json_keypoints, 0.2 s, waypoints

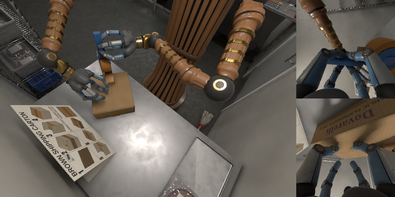R 720 -161 1019, -24 61 -76, -85 24 46, 59, tips 0 -43 182, 49 -4 183, 0 36 179, -36 0 179. L 572 -251 1194, 75 -67 -2, -43 -45 -78, 22, tips 0 22 175, 21 5 175, -3 -20 175, -19 -7 174. Base. Camera 904 208 1700, -41 -18 -89, -56 82 9
{"right": {"points": [748.3, -233.9, 1109.8, 753.2, -170.7, 1000.6, 686.1, -151.7, 1036.8], "thumb": [0.0, -42.6, 181.8], "index": [49.0, -3.5, 183.1], "middle": [-0.3, 35.6, 179.1], "ring": [-35.8, -0.2, 178.5]}, "left": {"points": [482.3, -171.2, 1196.2, 562.6, -260.8, 1177.0, 580.8, -241.6, 1210.0], "thumb": [0.0, 21.8, 175.2], "index": [20.7, 4.7, 174.6], "middle": [-3.4, -20.1, 174.8], "ring": [-19.5, -6.8, 174.3]}, "base": [0.0, 0.0, 0.000]}

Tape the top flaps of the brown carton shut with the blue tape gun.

{"right": {"points": [762.4, -261.5, 1100.8, 755.0, -196.5, 993.7, 691.2, -188.1, 1028.1], "thumb": [0.0, -36.3, 179.1], "index": [42.8, -2.0, 181.0], "middle": [-0.3, 35.9, 179.2], "ring": [-36.1, -0.2, 178.6]}, "left": {"points": [490.3, -161.3, 1196.1, 573.7, -247.6, 1182.6, 585.7, -234.9, 1204.1], "thumb": [-5.0, -2.0, 160.1], "index": [-5.5, -19.4, 155.5], "middle": [19.2, 8.1, 153.6], "ring": [9.5, 19.4, 152.3]}, "base": [0.0, 0.1, 0.000]}
